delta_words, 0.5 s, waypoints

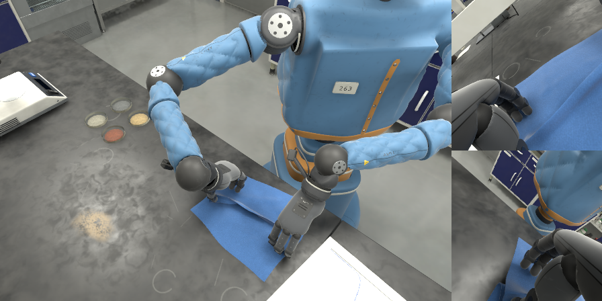R -17 710 484, 0 100 0, 63 0 78, 42, tips 17 18 123, 26 76 124, 6 76 124, -15 76 121. L 140 721 364, -1 100 0, 63 1 78, 57, tips 16 -9 124, 27 -82 125, 6 -83 125, -16 -83 121. Camera 738, -1 75 66, 100 1 0

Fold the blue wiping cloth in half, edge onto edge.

R right 0 open 1t500500500i500499500m500500500r500500500 L right 1 down 6 tipaway 0 close 29t501481498i498518498m500515499r502516500
